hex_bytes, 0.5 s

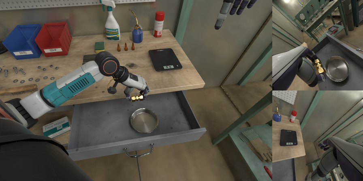R 240 153 394, 0 100 0, 58 0 81, 93, tips 15 -10 122, 21 103 119, 4 105 123, -13 105 119, -28 101 98. L 5 492 372, -1 100 0, -99 -1 -14, 46, tips 16 -17 122, 20 -78 123, 4 -77 123, -12 -70 120, -28 -72 108. Camera 1458, 0 77 64, 100 0 0

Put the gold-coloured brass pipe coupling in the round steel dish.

80080180080080080000080080080080080080080080080080080080080080080095E63CC5980980B3EFAA5800800800800800800800800800800800800800800800
